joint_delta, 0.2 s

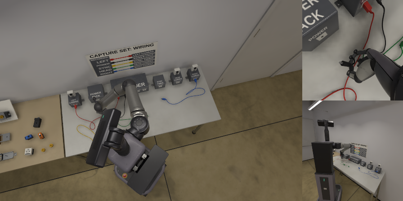R joints 85 42 57 100 70 53 19, 474 -127 41, 49 43 -76, -46 -61 -64, 0, tips 13 32 90, 21 43 91, 6 38 52, -8 36 46. Torso joints 824. Base. Camera -131 36 1514, 21 -31 -93, -81 -59 1

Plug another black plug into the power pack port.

R500500500500500500500500t503508496i496494496m500500500r500500500 B500500500
